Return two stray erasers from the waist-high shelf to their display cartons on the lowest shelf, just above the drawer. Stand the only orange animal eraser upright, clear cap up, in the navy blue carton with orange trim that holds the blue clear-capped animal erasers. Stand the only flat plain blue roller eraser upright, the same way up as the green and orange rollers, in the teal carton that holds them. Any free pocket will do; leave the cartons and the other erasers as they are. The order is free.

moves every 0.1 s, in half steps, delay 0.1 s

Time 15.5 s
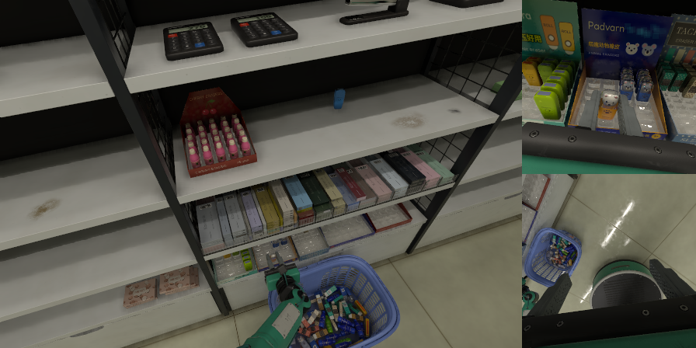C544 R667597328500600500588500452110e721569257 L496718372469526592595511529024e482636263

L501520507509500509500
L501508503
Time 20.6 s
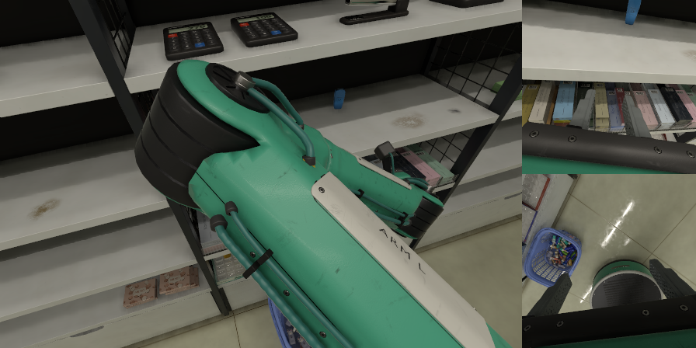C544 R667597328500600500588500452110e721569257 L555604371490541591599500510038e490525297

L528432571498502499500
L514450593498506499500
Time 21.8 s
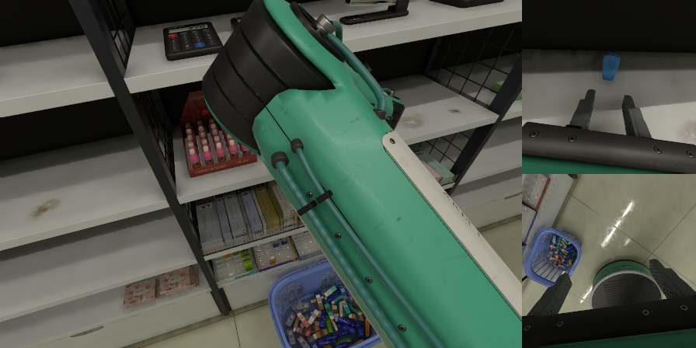C544 R667597328500600500588500452110e721569257 L555593414500542591600500500038e502521304

L499498497
hold
L499498497
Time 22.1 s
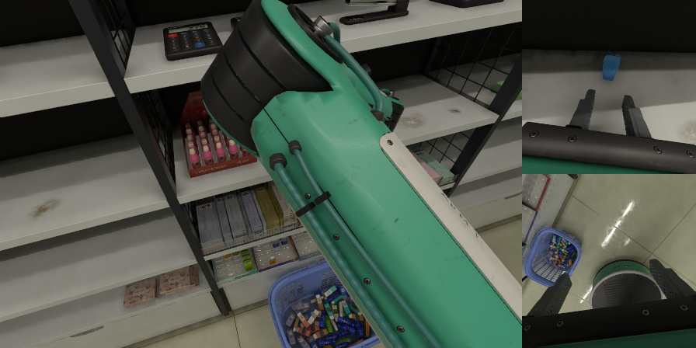C544 R667597328500600500588500452110e721569257 L555593414500542591600500500038e501522304

L500498496
hold
hold
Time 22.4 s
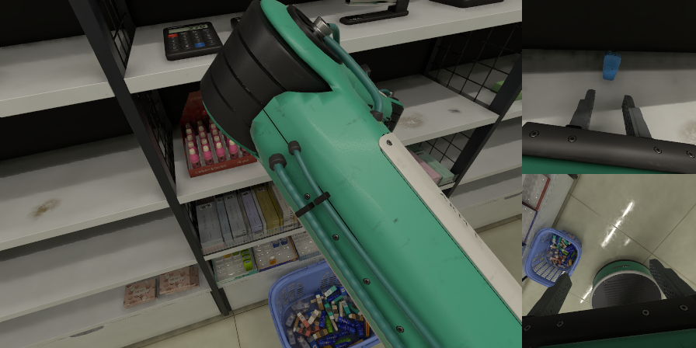C544 R667597328500600500588500452110e721569257 L555593414500542591600500500038e501522304

hold
L500498522500500500522
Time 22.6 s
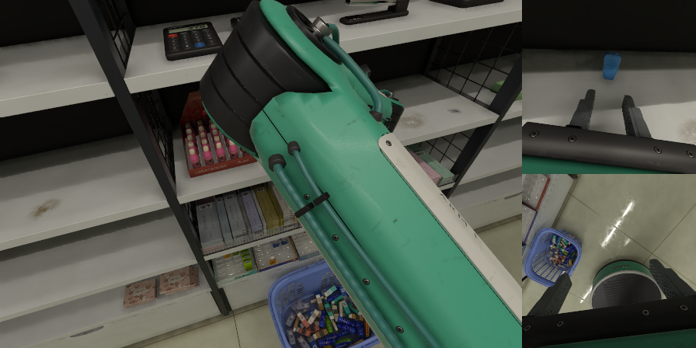C544 R667597328500600500588500452110e721569257 L555593414500542591600500500038e501522304

L499498548
L499502568500502500500
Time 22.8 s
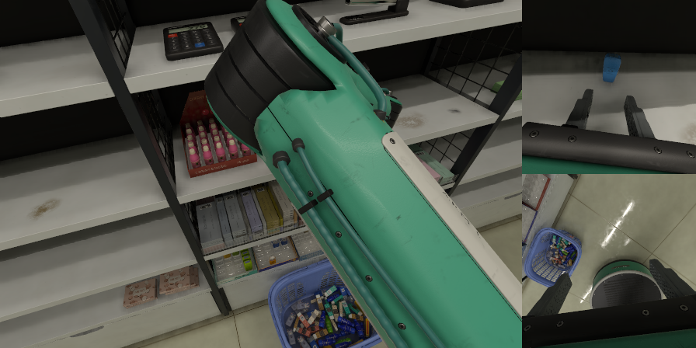C544 R667597328500600500588500452110e721569257 L555593417500542591600500500055e502522305

L500502575500504500500
L499504572
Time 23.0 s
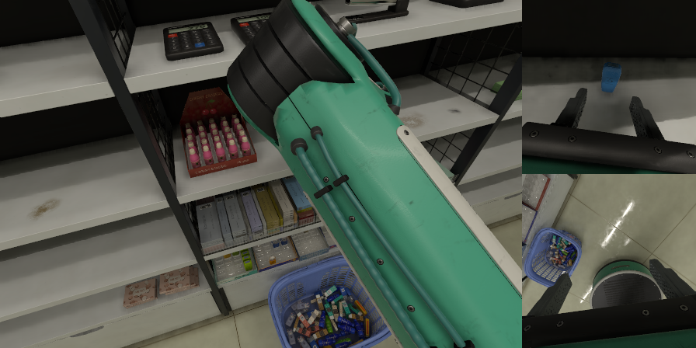C544 R667597328500600500588500452110e721569257 L555594425501543591600500499060e506523309

L501506563
L505508551
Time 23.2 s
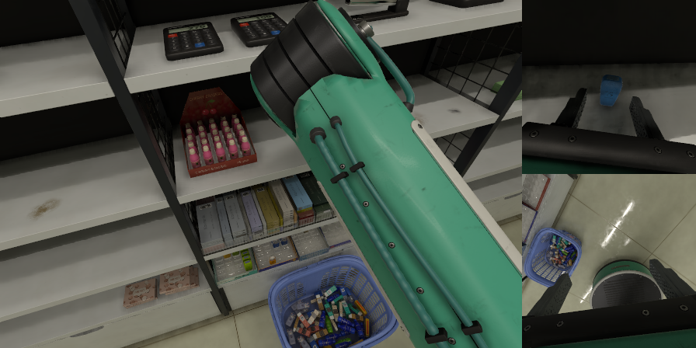C544 R667597328500600500588500452110e721569257 L554595433502543590600500498060e511524312

L504506537
L502502519
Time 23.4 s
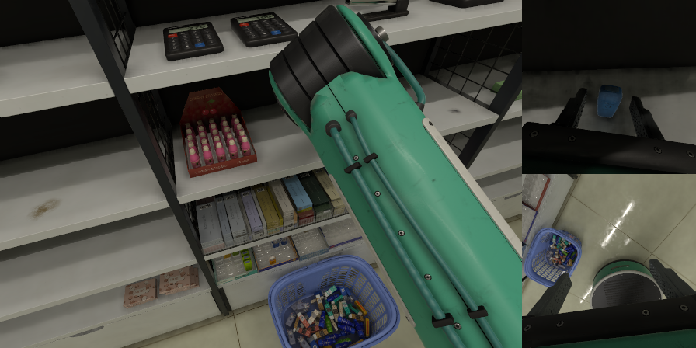C544 R667597328500600500588500452110e721569257 L555596439502543590600500498060e516526316

L500498504
hold
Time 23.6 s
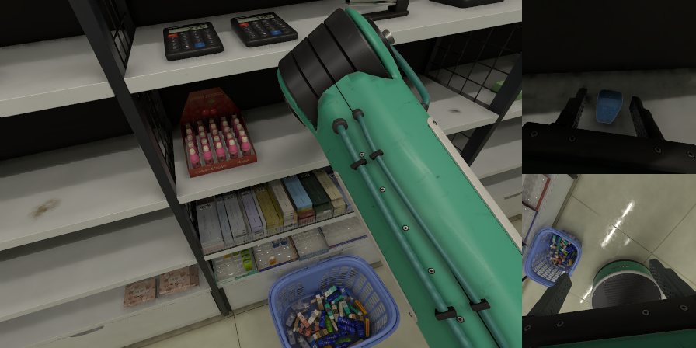C544 R667597328500600500588500452110e721569257 L555597440502543590600500498060e518527317

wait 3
L499496497500500500464
hold
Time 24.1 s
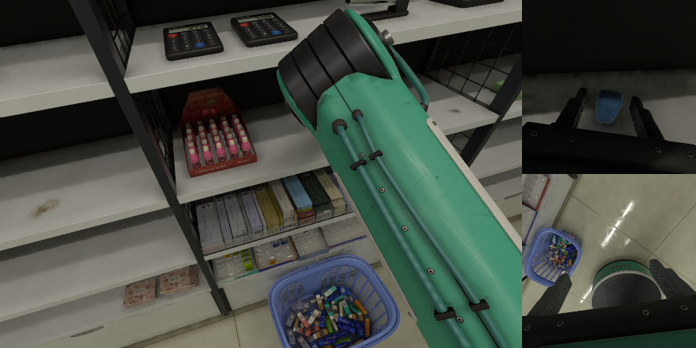C544 R667597328500600500588500452110e721569257 L555597440502543590600500498060e518527317

hold
L502496496
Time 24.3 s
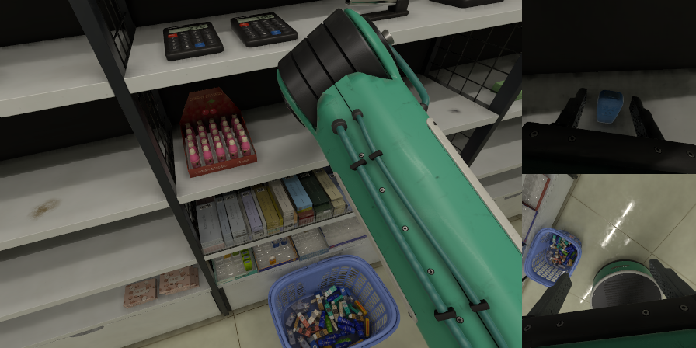C544 R667597328500600500588500452110e721569257 L555597440502543590600500498060e518527317

hold
hold
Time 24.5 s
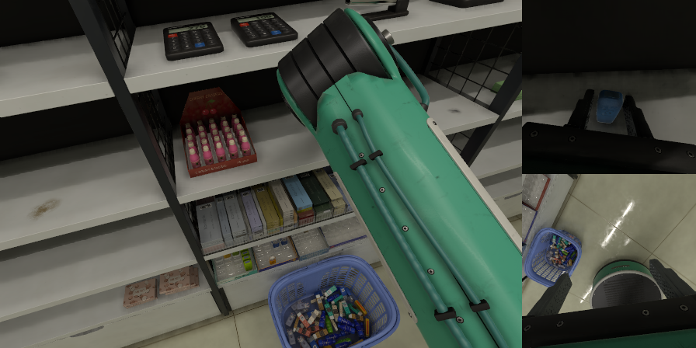C544 R667597328500600500588500452110e721569257 L555597440502543590600500498032e518527317

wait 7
L501494498
hold
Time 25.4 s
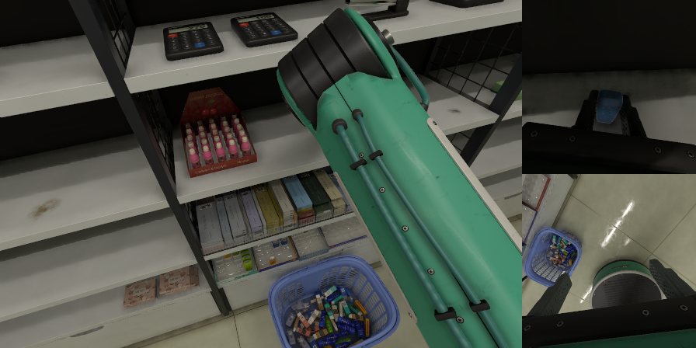C544 R667597328500600500588500452110e721569257 L555597440502543590600500498030e518527317

hold
hold
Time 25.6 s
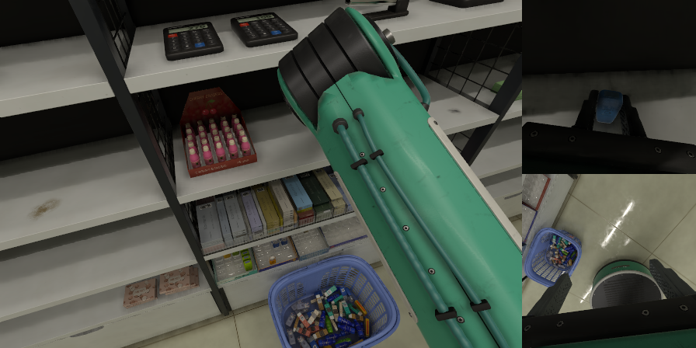C544 R667597328500600500588500452110e721569257 L555596440502543590600500498030e518527317

L504480478e489494490
L508464455
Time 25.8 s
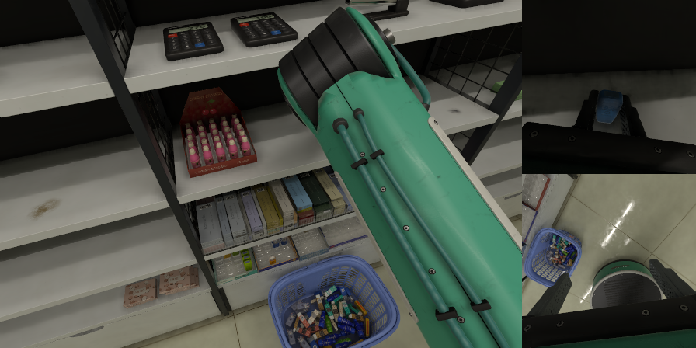C544 R667597328500600500588500452110e721569257 L555596440502543590600500498030e518527317

L516470424500496500500
L524488403500494500500
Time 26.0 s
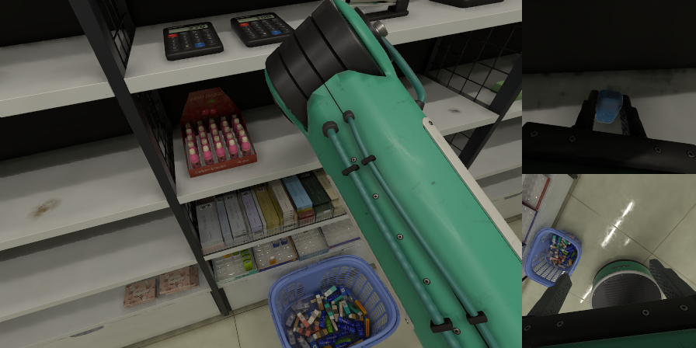C544 R667597328500600500588500452110e721569257 L556592434502542591600500498030e515524314

L529498392500492500500
L530498390500492500500
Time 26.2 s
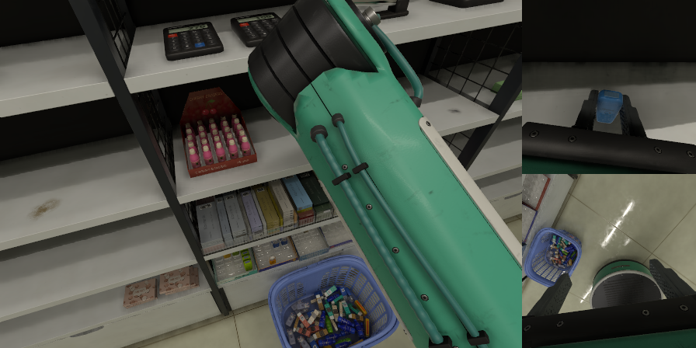C544 R667597328500600500588500452110e721569257 L559592423499542591600500501030e511521310

L531498388500492500500
L528496389500494500500
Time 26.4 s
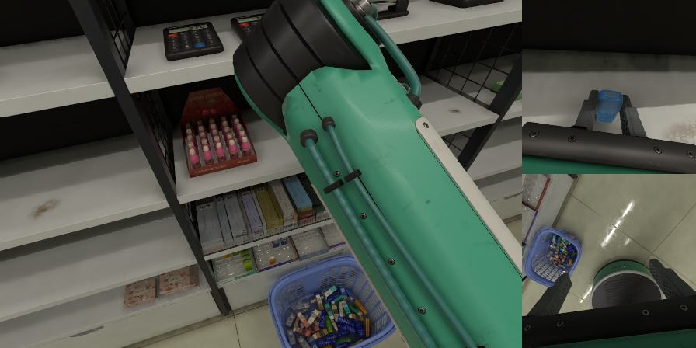C544 R667597328500600500588500452110e721569257 L563591409496542591600500504030e507518306

L524498392500494500500
L522502393499492502500
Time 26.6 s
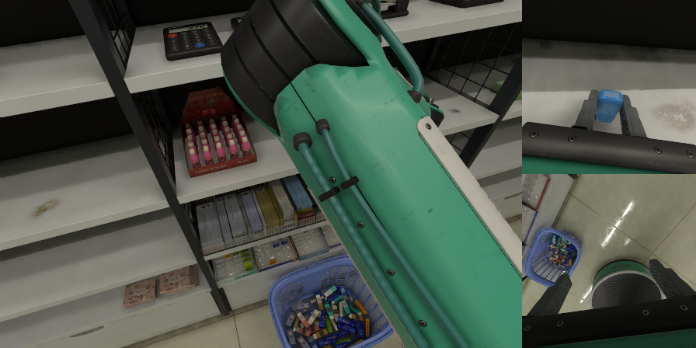C544 R667597328500600500588500452110e721569257 L565591400495542591600500505030e507517304

L517510393499490502500e503490495
L509522396500490500500e501500503
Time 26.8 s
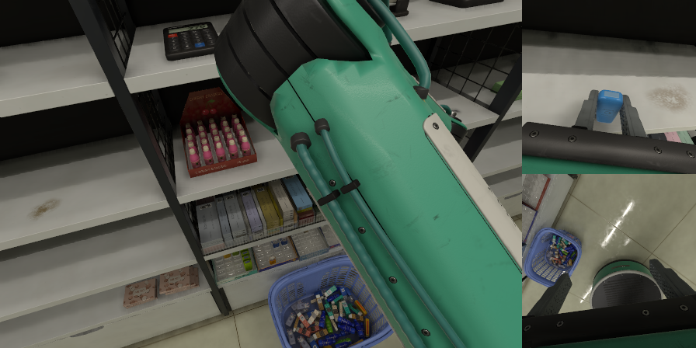C544 R667597328500600500588500452110e721569257 L567592389492542590600500508030e506514302

L484544408502490501500
L461562424504490502500
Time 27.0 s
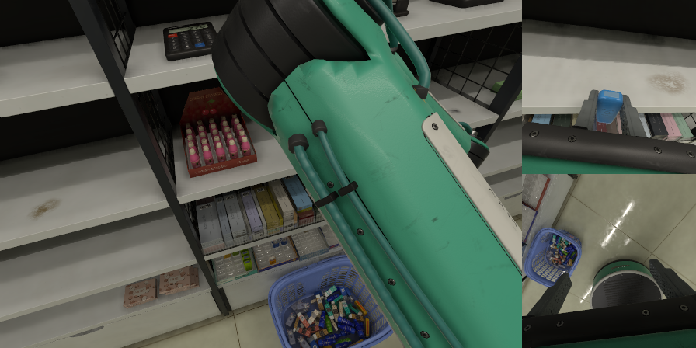C544 R667597328500600500588500452110e721569257 L568595379489542590599500512030e505514301

L443576447504492502500
L437582466504492500500
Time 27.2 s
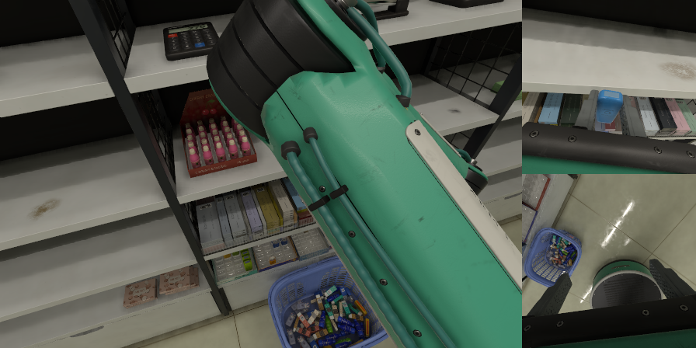C544 R667597328500600500588500452110e721569257 L561604371486540590599501516030e502520303

L433582477504492500500
L432584479504492502500
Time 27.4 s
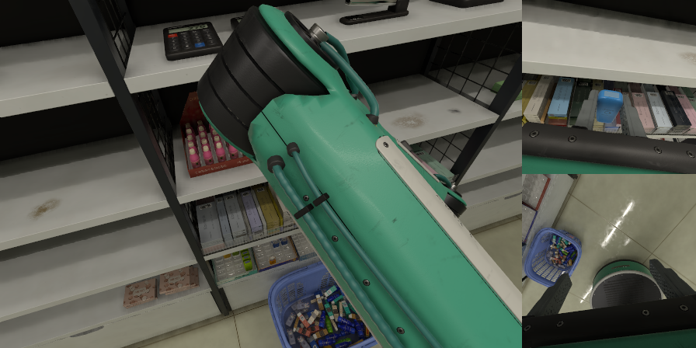C544 R667597328500600500588500452110e721569257 L556611369484539591598500518030e500523305

L432582479504492502500
L431582478504492502500
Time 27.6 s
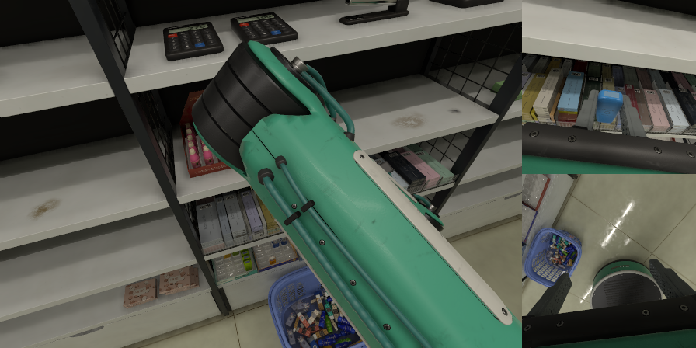C544 R667597328500600500588500452110e721569257 L549620367481538591598500520030e497529306

L431580478504494502500
L429580477502496501500
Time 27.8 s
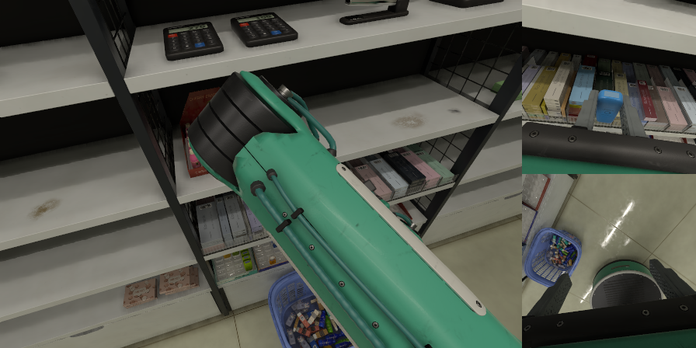C544 R667597328500600500588500452110e721569257 L541629365478537590597501523030e494536308

L431582478502496501500
L432582479e478562500
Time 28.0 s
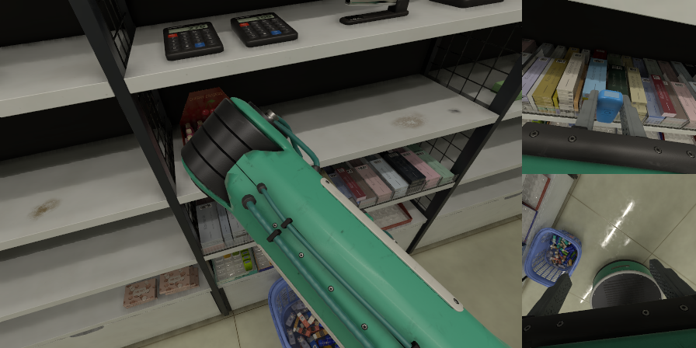C544 R667597328500600500588500452110e721569257 L534638363477536590597501524030e491543307

L431584476500498500500e479558497
L430584476e476558491
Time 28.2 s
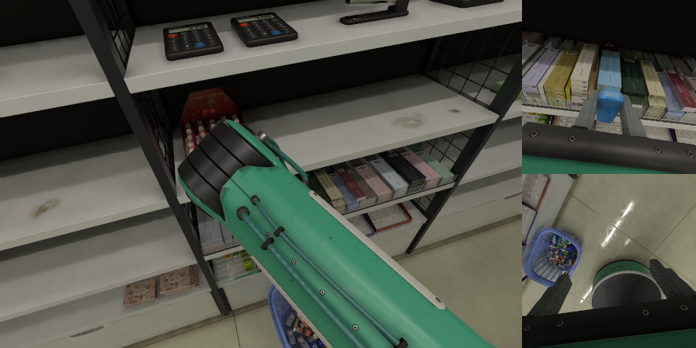C544 R667597328500600500588500452110e721569257 L526648361476535590597501525030e488550307

L426582478e455566470
L427574481498500499500e434574442
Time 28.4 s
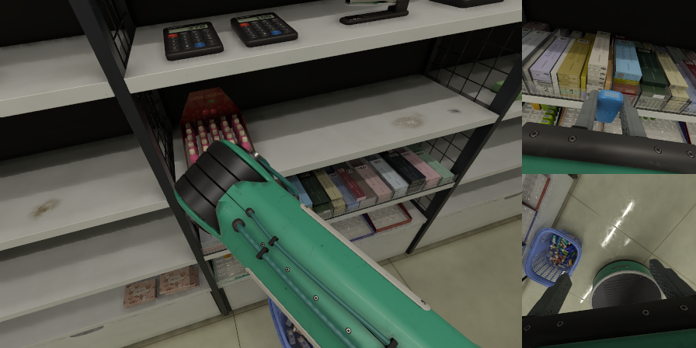C544 R667597328500600500588500452110e721569257 L519657358476536590597501526030e485556306

L447552486e447556448
L471530491498500499500
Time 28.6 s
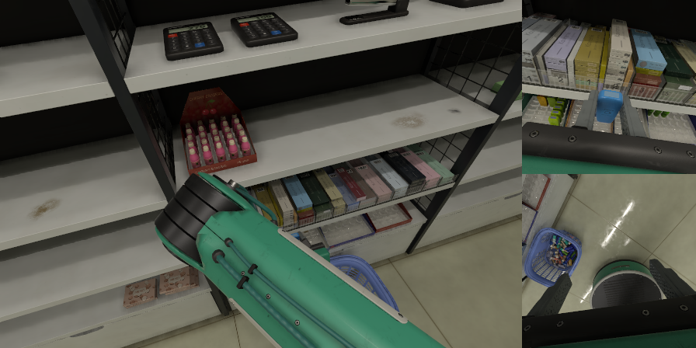C544 R667597328500600500588500452110e721569257 L511665356476536590597500526030e478564301

L486516493
L487514494
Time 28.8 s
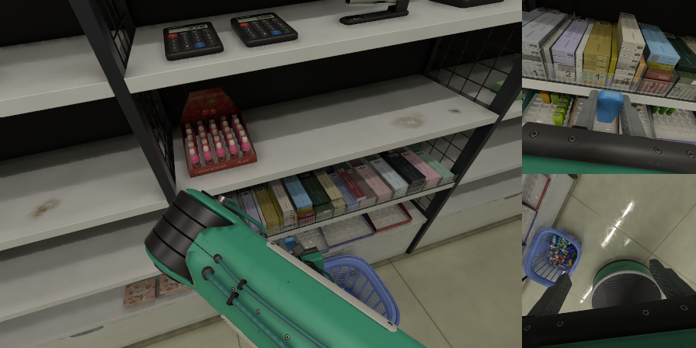C544 R667597328500600500588500452110e721569257 L509668356476537590597500526030e475567297

L486516493498502499500
L485516495
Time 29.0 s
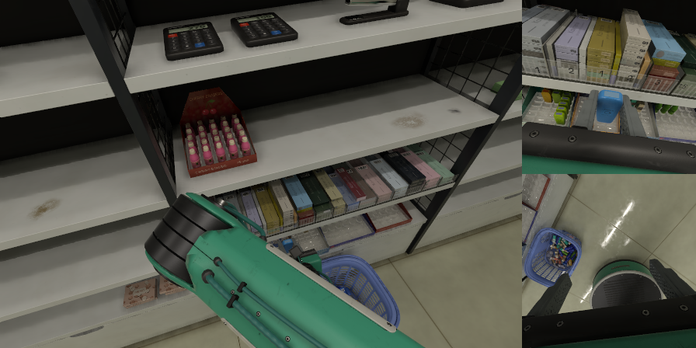C544 R667597328500600500588500452110e721569257 L507669356476537590597500526030e475568297

L478512496500500500500e480520473
L473508496e449544425
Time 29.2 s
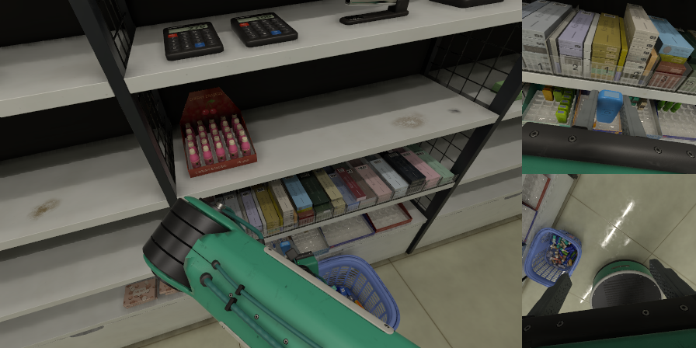C544 R667597328500600500588500452110e721569257 L506671355477538590597500525030e474569296

L480520491500500500500e440570394
L470544484498504499500e458572411
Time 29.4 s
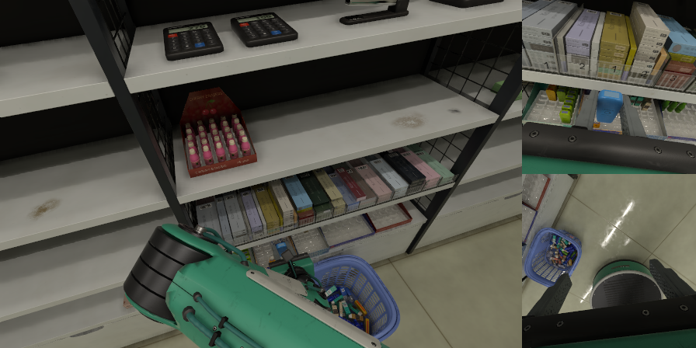C544 R667597328500600500588500452110e721569257 L502673355476538589597501526030e469573289

L452568480496504498500e475560435
L432576481496504498500e484552446
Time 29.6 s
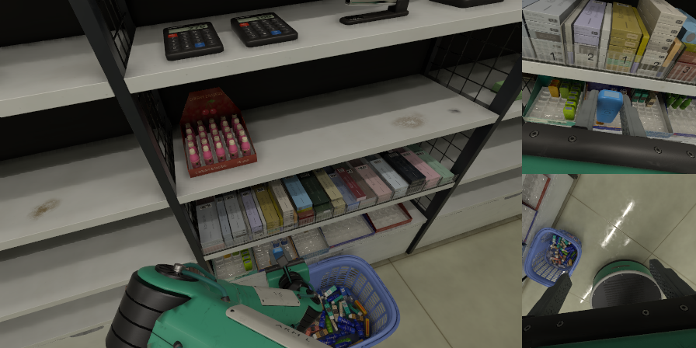C544 R667597328500600500588500452110e721569257 L497681353478539589597501524030e463584276

L425576485496502498500e486550449
L420570491496502498500e492548456
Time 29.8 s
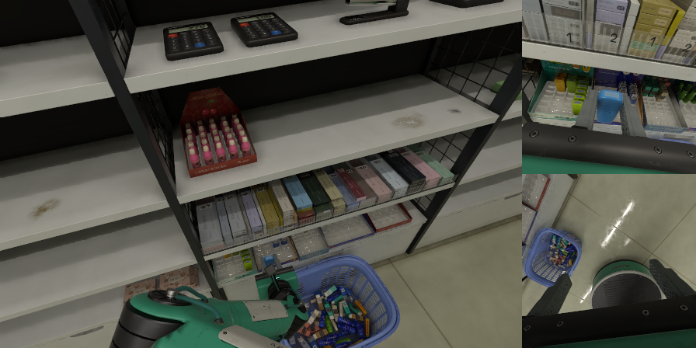C544 R667597328500600500588500452110e721569257 L491688351479540589597500523030e462587273

L421562498496500498500
L420560506
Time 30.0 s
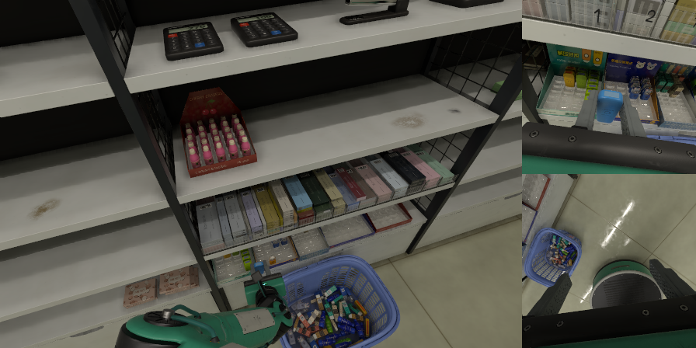C544 R667597328500600500588500452110e721569257 L483695351479541589597500523030e461592268

L418558514498496499500
L418554519497494501500e513566464
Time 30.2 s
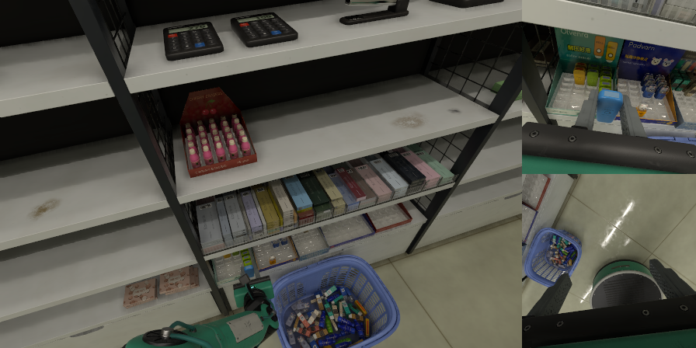C544 R667597328500600500588500452110e721569257 L474702352479542588597500523030e461597264

L425546522499494502500e515562472
L440536520500496500500
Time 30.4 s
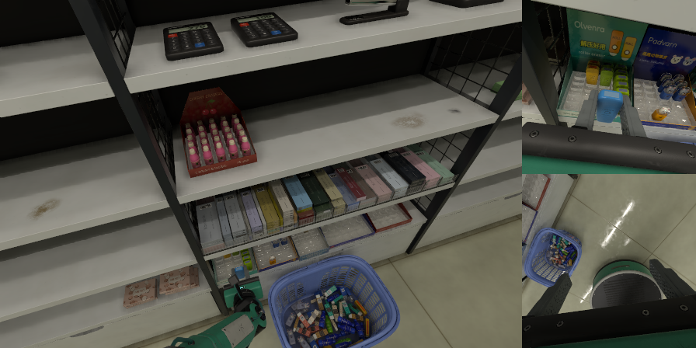C544 R667597328500600500588500452110e721569257 L466708355477542588597500525030e463604260

L456526519500496500500
L477510511
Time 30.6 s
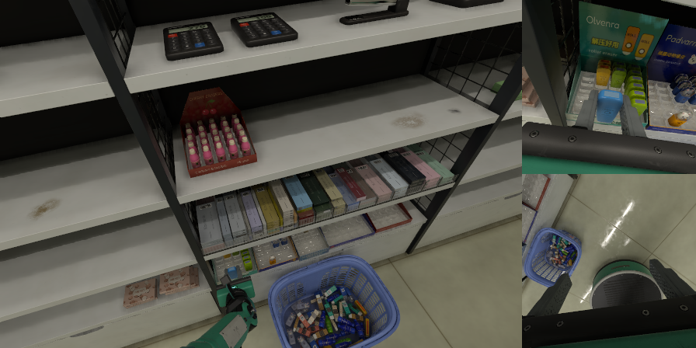C544 R667597328500600500588500452110e721569257 L460712357476542587596500526030e464610259

hold
hold
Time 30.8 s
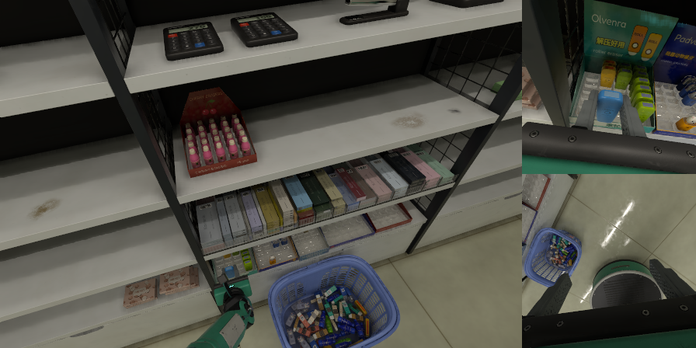C544 R667597328500600500588500452110e721569257 L458713358475542587596500527030e465612259

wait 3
L500496500
hold
L500496500
hold
